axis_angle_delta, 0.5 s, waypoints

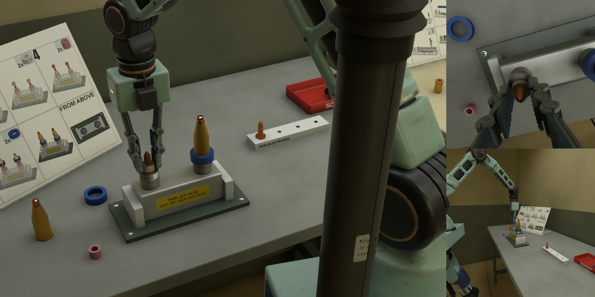R 464 289 138, -1 0 -100, 22 -98 0, 23. Base. Camera -476 335 775, 82 -17 -55, -21 -98 -2

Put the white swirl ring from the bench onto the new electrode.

position: 0.0 0.0 0.0; rotation: 0.77 -0.64 -0.05 0.1; gripper: 3.9
base: 0.0 0.0 0.0
